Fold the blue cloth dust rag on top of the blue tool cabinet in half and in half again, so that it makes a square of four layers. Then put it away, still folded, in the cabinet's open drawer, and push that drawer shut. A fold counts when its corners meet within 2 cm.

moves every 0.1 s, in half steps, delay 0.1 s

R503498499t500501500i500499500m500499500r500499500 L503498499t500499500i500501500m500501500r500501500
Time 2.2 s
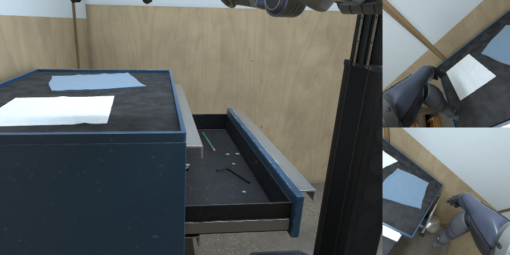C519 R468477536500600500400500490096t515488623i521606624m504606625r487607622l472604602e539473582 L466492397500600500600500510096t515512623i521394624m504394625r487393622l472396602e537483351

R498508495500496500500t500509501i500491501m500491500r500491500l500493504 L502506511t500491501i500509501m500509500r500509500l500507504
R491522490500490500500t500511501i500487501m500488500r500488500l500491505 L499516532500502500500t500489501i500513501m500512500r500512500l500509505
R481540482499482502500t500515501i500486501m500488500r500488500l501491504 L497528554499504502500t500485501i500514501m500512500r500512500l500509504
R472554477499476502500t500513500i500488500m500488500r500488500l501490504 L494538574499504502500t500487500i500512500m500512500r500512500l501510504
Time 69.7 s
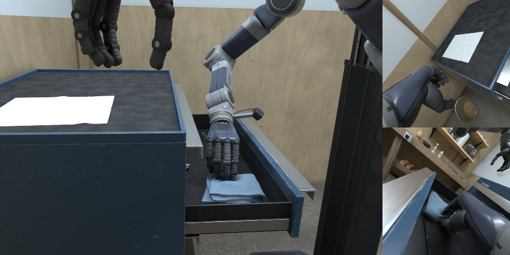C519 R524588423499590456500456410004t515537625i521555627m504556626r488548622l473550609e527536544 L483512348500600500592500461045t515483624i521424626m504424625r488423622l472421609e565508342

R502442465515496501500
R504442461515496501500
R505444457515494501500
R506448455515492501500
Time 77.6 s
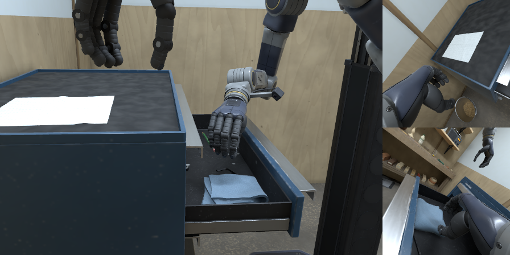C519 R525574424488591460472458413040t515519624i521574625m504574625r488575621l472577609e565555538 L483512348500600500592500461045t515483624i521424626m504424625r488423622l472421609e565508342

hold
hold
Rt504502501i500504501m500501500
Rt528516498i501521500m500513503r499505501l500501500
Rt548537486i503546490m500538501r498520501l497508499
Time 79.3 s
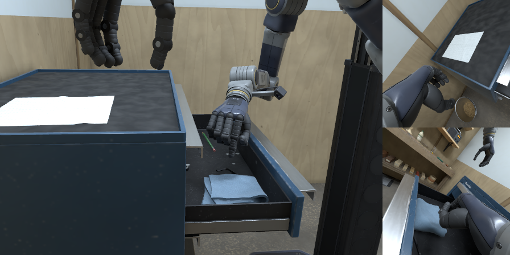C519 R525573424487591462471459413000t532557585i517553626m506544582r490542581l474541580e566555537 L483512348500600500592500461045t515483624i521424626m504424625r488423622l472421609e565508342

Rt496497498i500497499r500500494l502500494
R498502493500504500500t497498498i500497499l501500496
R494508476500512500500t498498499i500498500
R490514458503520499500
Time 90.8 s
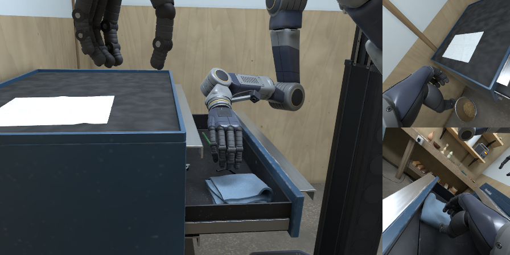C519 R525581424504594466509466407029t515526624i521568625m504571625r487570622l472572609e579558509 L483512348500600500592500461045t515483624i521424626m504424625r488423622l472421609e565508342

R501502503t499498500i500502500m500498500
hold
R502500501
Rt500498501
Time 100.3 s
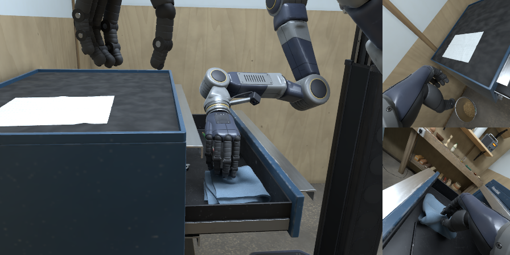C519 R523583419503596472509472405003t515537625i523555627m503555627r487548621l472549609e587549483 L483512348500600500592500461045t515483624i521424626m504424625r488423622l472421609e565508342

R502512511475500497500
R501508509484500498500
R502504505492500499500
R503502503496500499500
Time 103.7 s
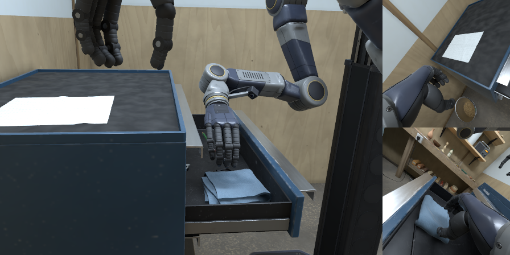C519 R523578423503595470509470405051t515514625i521580626m504580625r487580622l472581609e587551485 L483512348500600500592500461045t515483624i521424626m504424625r488423622l472421609e565508342

R502486494512500502500
hold
R502496501502500501500
hold
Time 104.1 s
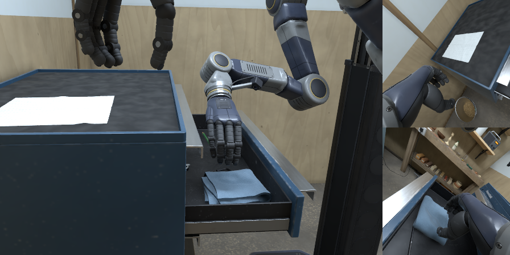C519 R523575421502598480509480403051t515514625i521580626m504580625r487580622l472581609e586549481 L483512348500600500592500461045t515483624i521424626m504424625r488423622l472421609e565508342

hold
R505502487506496500500
R507506470516492502500
R508508456524488505500
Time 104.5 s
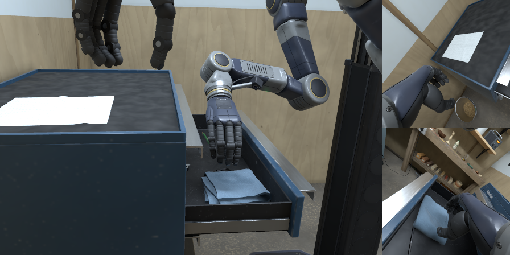C519 R524575420502598482510482402051t515514625i521580626m504580625r487580622l472581609e585548480 L483512348500600500592500461045t515483624i521424626m504424625r488423622l472421609e565508342

R509508446530486507500
R511510442532486505500
R509512446532488505500
R508520456525490507500e488462453
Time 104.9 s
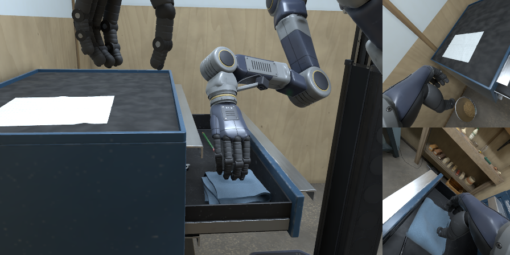C519 R525578408499600507522507403051t515514625i521580626m504580625r487580622l472581609e580540466 L483512348500600500592500461045t515483624i521424626m504424625r488423622l472421609e565508342

R506530466519494507500
R508536477515498506500
R504534489509500503500
R502526494504500501500
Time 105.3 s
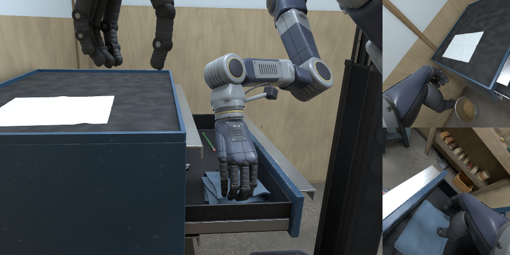C519 R526584402495598521524522405051t515514625i521580626m504580625r487580622l472581609e579536462 L483512348500600500592500461045t515483624i521424626m504424625r488423622l472421609e565508342

R503520499
R504514501
R501510503
hold
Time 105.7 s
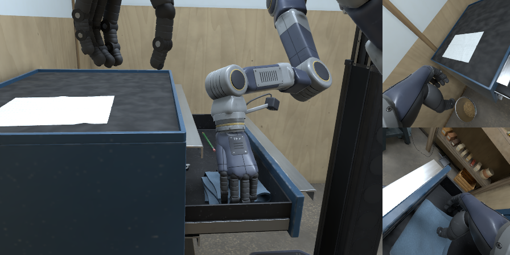C519 R526589401494597523524524406051t515514625i521580626m504580625r487580622l472581609e578537462 L483512348500600500592500461045t515483624i521424626m504424625r488423622l472421609e565508342

hold
hold
R502500505504500501500t500509500i500491500m500492500r500491500l501493500
R502498507506502502500t500513500i500488500m500488500r500488500l501489500e503492492
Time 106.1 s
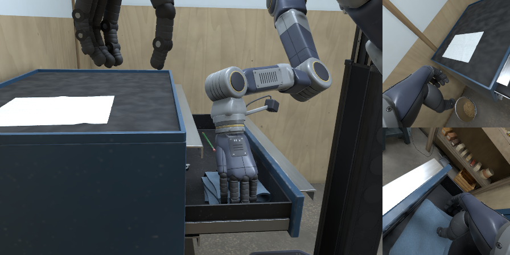C519 R526590401494597523524524406050t515514625i521580626m504580625r487580622l472581609e578537462 L483512348500600500592500461045t515483624i521424626m504424625r488423622l472421609e565508342

R500496506i500488500m500488500r500489500l500489500e506488489
R500496506t500505499i500498500m500499500e507490492
R501498509494500498500t501511497i500495498m500498499r500495500l500494500
R500496511488500498500t501516496i500492498m500496499r500495500l500495500
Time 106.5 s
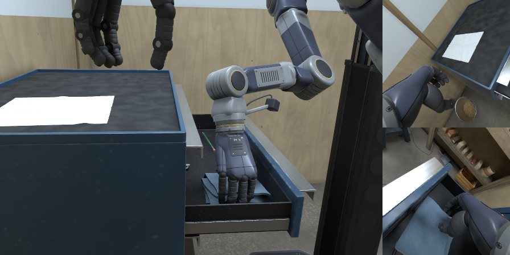C519 R526589403494597525523525406028t515526624i521569626m504570625r487568622l472570610e579535461 L483512348500600500592500461045t515483624i521424626m504424625r488423622l472421609e565508342

R500494513482500496500m500495499
R500492513479500494500t500508498
R498492510478500496500m500498500r500498500l500498500
R498494510480500497500t500499500i500499500r500498500l500497500
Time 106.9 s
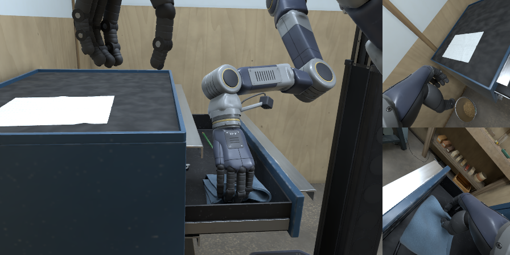C519 R526588404497599511524511404010t516538622i521561624m504565624r487563622l472565610e581537463 L483512348500600500592500461045t515483624i521424626m504424625r488423622l472421609e565508342

R500496506488500498500t500497501i500500501m500499500r500498500
Rt500496502r500498500
Rt500496501i500501500
Rt500497501r500498500l500499500
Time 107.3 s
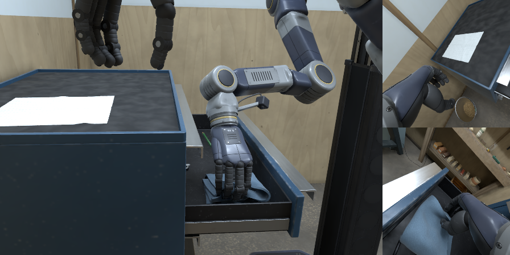C519 R525588405499600504524504403013t516535623i521562625m504564624r487561622l472562610e582539465 L483512348500600500592500461045t515483624i521424626m504424625r488423622l472421609e565508342

Rm500500501
Rt500498501
Ri500500501
R502500501498500499500
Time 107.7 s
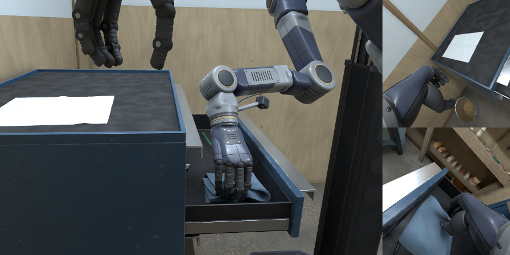C519 R525588405499600504524504403016t515532624i521563625m504564625r487559622l472561610e582539465 L483512348500600500592500461045t515483624i521424626m504424625r488423622l472421609e565508342

R502500501492498497500t500498501i500501501m500501500r500502500l500502500
R504500501487498495500t500496500i500503500m500502500r500506500l500506500
R502498505479500494500t500495500i500505500m500503500r500509500l501508500
R500498506471500491500t500495500l501507500
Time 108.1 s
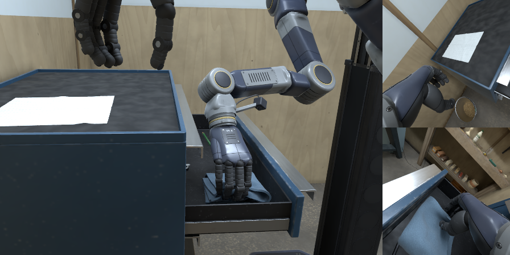C519 R526588404501600497525497403020t515530624i521565626m504566625r487563622l472565610e582539466 L483512348500600500592500461045t515483624i521424626m504424625r488423622l472421609e565508342

R498498510469500493500t500496500m500502500
R498496510469500493500t500496501
R500496511471500491500
R498498510471500491500
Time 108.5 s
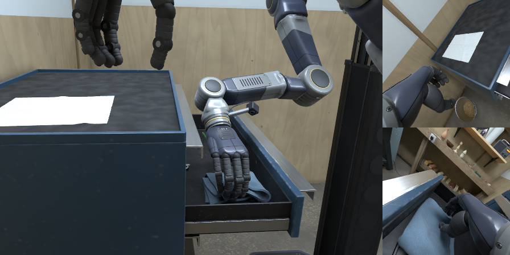C519 R526587405507596474524473407027t515526624i521568626m504568625r487568622l473570610e583542469 L483512348500600500592500461045t515483624i521424626m504424625r488423622l472421609e565508342

R498498510472500494500
R499498508474500495500t500499500
R500498506481500495500
R500500504487500495500
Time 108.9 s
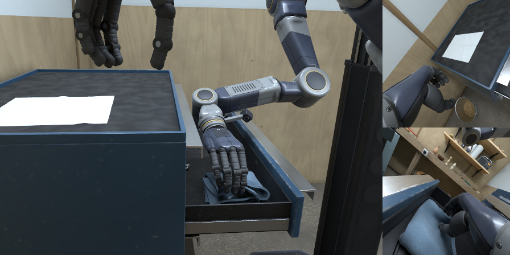C519 R525586406512588454522453415028t515525625i521568626m504568625r487568622l473570610e582544471 L483512348500600500592500461045t515483624i521424626m504424625r488423622l472421609e565508342

R501500503492500497500
hold
hold
R503502503511502504500t499505500i500495500m500495500r500495500l500496500
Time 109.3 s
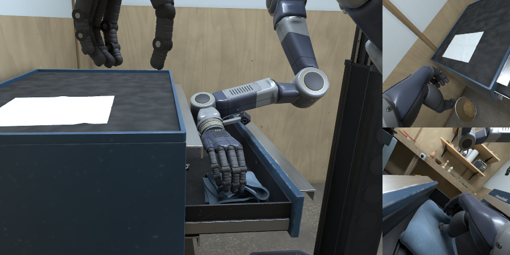C519 R525586406513587452521450416028t515525625i521568626m504568625r487568622l473570610e581544471 L483512348500600500592500461045t515483624i521424626m504424625r488423622l472421609e565508342

R502504505521502508500t500506500i500494500r500494500l500495500
R500504504519500507500t500505500i500494500m500495500r500494500
R500502506513500505500t500504500i500494500m500495500r500494499l500494500
R500502506t500504500i500494500m500495500r500494499l500494500
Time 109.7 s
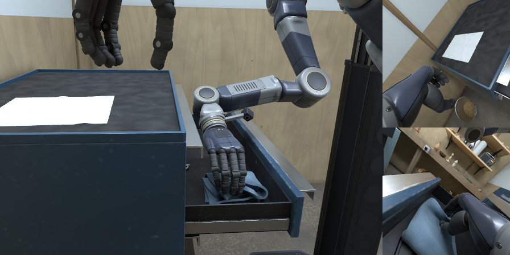C519 R525587407509592462523461411016t515531624i521562626m504563625r487562622l473566610e582544471 L483512348500600500592500461045t515483624i521424626m504424625r488423622l472421609e565508342

R502502507502500501500t500504500i500494500m500495500r500494500l500494500
R502502507t500504500i500493500m500494500r500495500l500494500
R500502506t500504500i500493500m500494500r500495500l500494500
Rt500505500i500492499m500494500r500494500l500494500
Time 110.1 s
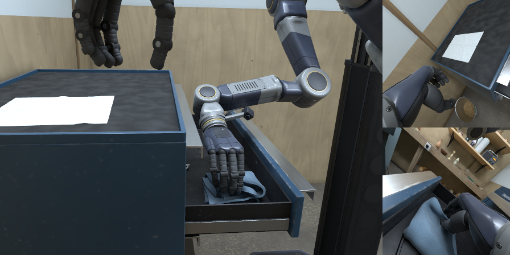C519 R525588408509593464523463410007t515535625i521557627m504557626r487555622l472558610e583544472 L483512348500600500592500461045t515483624i521424626m504424625r488423622l472421609e565508342

Rt500506499i500490497m500493499r500495500l500494499
Rt500506499i500493498m500493499r500495500l500494499
Rt500503499m500492499r501496500
Rt501510498i499492498m500496498
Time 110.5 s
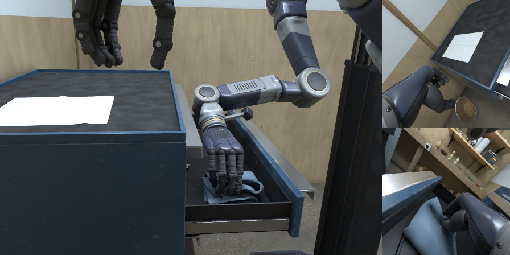C519 R524588408509593464523463410004t515534626i522554627m504553627r487549622l472550609e583544472 L483512348500600500592500461045t515483624i521424626m504424625r488423622l472421609e565508342

Rt501516495i499489496m501495496
Rt502522493i498487495m501494496
hold
hold
hold
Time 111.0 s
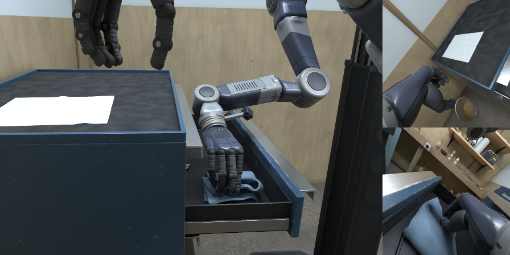C519 R524588408509593464523463410002t514535626i521552626m504552627r488547622l472549609e583544472 L483512348500600500592500461045t515483624i521424626m504424625r488423622l472421609e565508342

R501492503506500502500
R501482503510500502500
R500474504514500503500
R500468506519500505500
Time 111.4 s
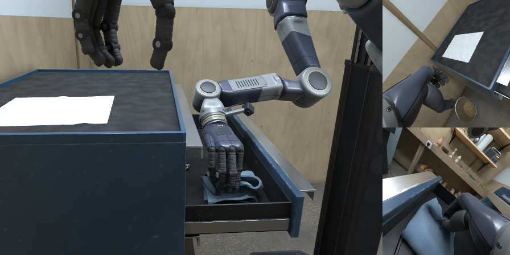C519 R524586409508595469523468408002t514534626i520552626m504552626r488547622l472549609e583543471 L483512348500600500592500461045t515483624i521424626m504424625r488423622l472421609e565508342

R498464510519506505500
R495466513517510506500
R496470516514512507500
R496470518514512507500
